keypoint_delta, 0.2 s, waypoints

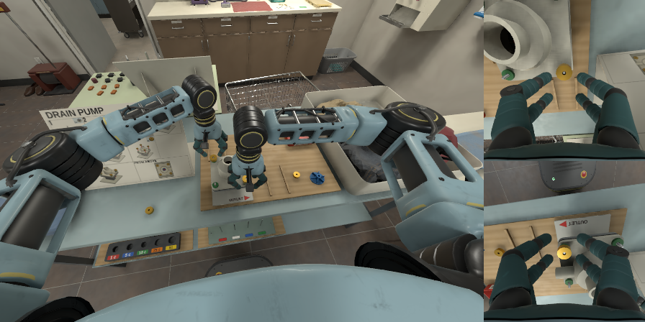R 15 448 243, 0 100 0, -100 0 -4, 35, tips 19 -26 131, 19 26 131, -19 26 131, -19 -26 131. L -105 448 368, 0 100 0, -100 0 -4, 35, tips 19 26 131, 19 -26 131, -19 -26 131, -19 27 131. Base. Head -9 54. Camera 585, 0 82 58, 100 0 0

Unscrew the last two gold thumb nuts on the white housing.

R500515498505499502496499503t500500500i500501500m500499500r500501500 L501514499496499500505499501t500501500i500500500m500500500r500500500
